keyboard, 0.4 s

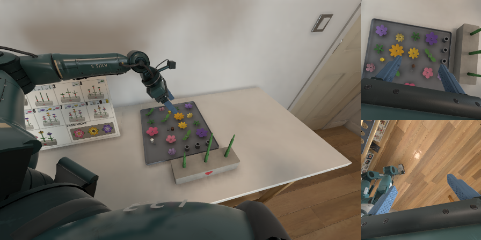R 575 207 -139, 0 100 0, 90 0 -44, 110. L -32 356 464, 49 87 9, 18 0 -98, 82. Base. Head 26 44. Camera 1355, 0 70 72, 100 0 0

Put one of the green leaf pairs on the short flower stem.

L> a33 f58 w54 e24
